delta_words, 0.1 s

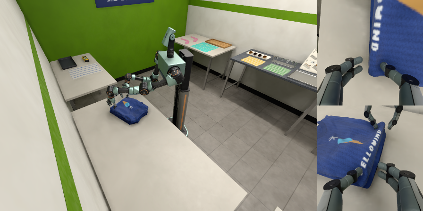R -394 1020 1304, -18 70 -69, -97 0 25, 35, tips 0 -27 146, 12 25 147, -12 25 147. L -496 1020 1142, -19 97 17, 80 25 -54, 40, tips 0 31 146, 12 -25 147, -12 -25 146. Base. Camera 1895, 0 67 75, 100 0 0

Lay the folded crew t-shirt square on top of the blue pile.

R left 7 up 4 away 4 open 1t500500500i500500500m500501500 L left 7 up 4 away 4 tipaway 1 tipleft 2 open 1t500498500i500499500m500499500 B500500500
